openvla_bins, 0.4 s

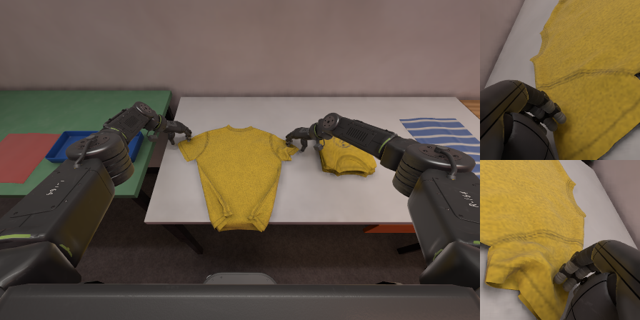R 230 -53 788, 0 58 81, -77 -52 36, 44, tips 12 11 104, 17 68 105, 3 68 105, -11 68 102, -24 70 92. L -248 -78 796, -1 58 81, -87 39 -28, 45, tips 12 -10 104, 18 -68 105, 4 -68 105, -10 -69 102, -23 -70 92. Base. Head 0 54. Camera 1454, 0 -58 -82

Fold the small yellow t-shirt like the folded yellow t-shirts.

127 129 130 128 128 128 104 128 133 128 128 124 128 128 124 128 128 124 128 128 123 128 129 129 129 128 128 128 106 128 123 128 128 132 128 128 132 128 128 132 128 128 132 128 128 128 128 128 128
